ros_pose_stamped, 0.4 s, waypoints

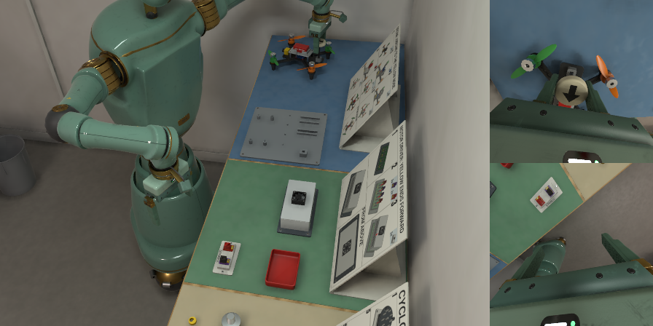R 539 -434 1067, 0 0 -100, 0 -100 0, 110. L 353 598 952, 0 0 -100, 13 -99 0, 49. Base. Camera 1234 -983 2006, -46 56 -68, 80 60 -4
right_pose: {position: {x: 0.5392, y: -0.4345, z: 1.0669}, orientation: {x: 1.000, y: 0.000, z: 0.000, w: 0.000}}
right_gripper: {position: 0.1100}
left_pose: {position: {x: 0.3527, y: 0.5978, z: 0.9521}, orientation: {x: 0.998, y: 0.067, z: 0.001, w: 0.000}}
left_gripper: {position: 0.0486}
base: {forward: 0.0000, left: 0.0000, turn_left: 0.000}

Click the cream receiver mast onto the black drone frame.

right_pose: {position: {x: 0.5389, y: -0.4346, z: 1.0663}, orientation: {x: 1.000, y: 0.000, z: 0.000, w: 0.000}}
left_pose: {position: {x: 0.3517, y: 0.5970, z: 0.9492}, orientation: {x: 0.998, y: 0.065, z: 0.000, w: 0.001}}
left_gripper: {position: 0.0656}
base: {forward: 0.0003, left: 0.0003, turn_left: 0.000}
